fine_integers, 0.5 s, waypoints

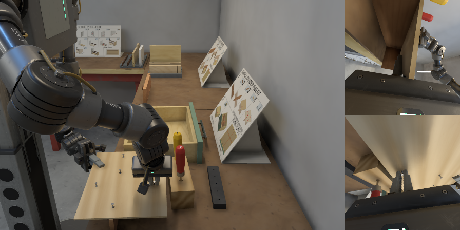R 463 -274 908, -1 46 -89, -100 -3 0, 7. L 271 -171 888, 68 -73 0, 0 0 100, 5. Base. Camera 530 -995 1469, -1 91 -42, 100 2 0
46269,-27424,90792,-19850,19294,4760,658,27053,-17143,88751,14890,5890,5883,484,0,0,0

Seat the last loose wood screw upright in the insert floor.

46289,-27241,90622,-20404,19841,3937,388,27170,-17223,88751,14904,5852,5833,0,2,-4,0
